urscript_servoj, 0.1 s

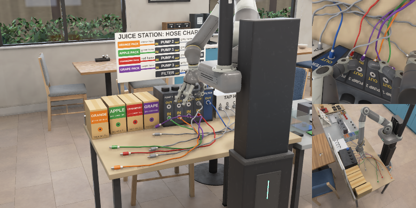R joints 32 54 43 122 -95 46 -48, 517 20 984, 9 -10 -99, -33 93 -13, 20, tips 0 -23 157, 30 120 161, 0 20 159, -30 122 160. Torso joints 979. Base. Camera -1181 764 1508, 92 -28 -29, -30 -96 -2
servoj([0.5597, 0.9414, 0.7536, 2.1285, -1.6525, 0.7963, -0.8445])
rq_move(222)
set_thumb([0.000, -0.023, 0.157])
set_index([0.030, 0.120, 0.161])
set_middle([0.000, 0.020, 0.159])
set_ring([-0.030, 0.122, 0.160])
set_torso([0.979])
set_base([0.000, 0.000, 0.0000])

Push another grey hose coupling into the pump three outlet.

servoj([0.5372, 0.9532, 0.7711, 2.1397, -1.6662, 0.7680, -0.9351])
rq_move(219)
set_thumb([0.000, -0.023, 0.158])
set_index([0.030, 0.125, 0.157])
set_middle([0.000, 0.022, 0.160])
set_ring([-0.030, 0.125, 0.157])
set_base([0.000, 0.000, 0.0001])
